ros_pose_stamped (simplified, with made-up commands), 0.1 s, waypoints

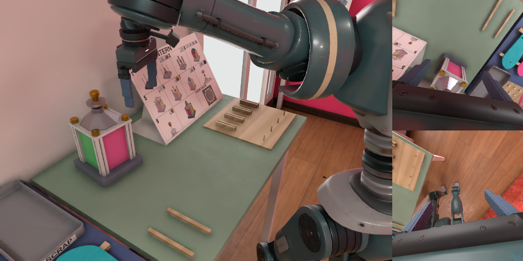R 357 -215 371, 0 0 -100, 0 -100 0, 110. L 230 527 281, 0 0 -100, -88 47 0, 110. Base. Camera -458 493 614, 82 -12 -55, -15 -99 0
right_pose: {position: {x: 0.3572, y: -0.2148, z: 0.3713}, orientation: {x: 1.000, y: 0.000, z: 0.000, w: 0.000}}
right_gripper: {position: 0.1100}
left_pose: {position: {x: 0.2302, y: 0.5269, z: 0.2807}, orientation: {x: -0.517, y: 0.856, z: 0.002, w: 0.001}}
left_gripper: {position: 0.1100}
base: {forward: 0.0000, left: 0.0000, turn_left: 0.000}

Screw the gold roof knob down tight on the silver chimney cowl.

right_pose: {position: {x: 0.3568, y: -0.2146, z: 0.3719}, orientation: {x: 1.000, y: 0.000, z: 0.000, w: 0.000}}
left_pose: {position: {x: 0.2146, y: 0.4948, z: 0.2603}, orientation: {x: -0.544, y: 0.839, z: -0.002, w: -0.001}}
base: {forward: 0.0000, left: 0.0001, turn_left: 0.000}
